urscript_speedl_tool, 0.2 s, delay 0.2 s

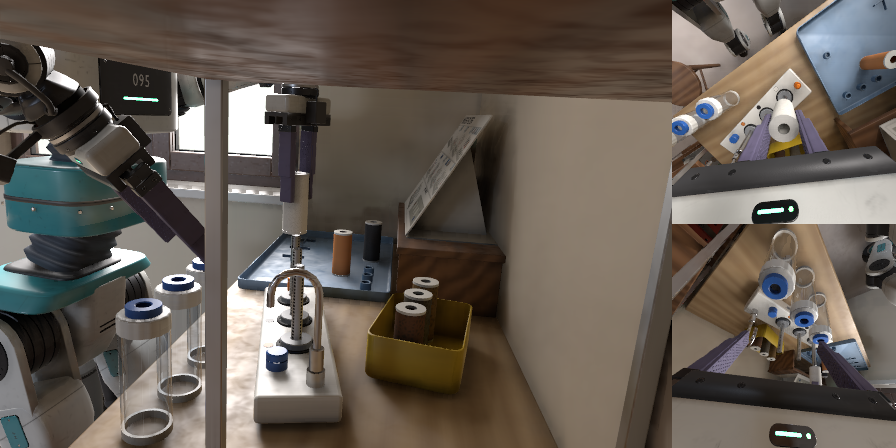R -172 162 592, 50 76 40, -62 0 78, 128. L -62 140 870, 0 100 0, 52 0 85, 43. Base. Camera 381, 1 21 98, 100 -5 0

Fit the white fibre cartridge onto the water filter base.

speedl(in_tool([0.000, 0.000, 0.000, 0.00, 0.00, 0.00]), a=5) # right
rq_move(0) # right
speedl(in_tool([0.000, 0.005, 0.022, 0.00, 0.00, 0.00]), a=5) # left
rq_move(178) # left
set_base([0.000, 0.000, 0.00])
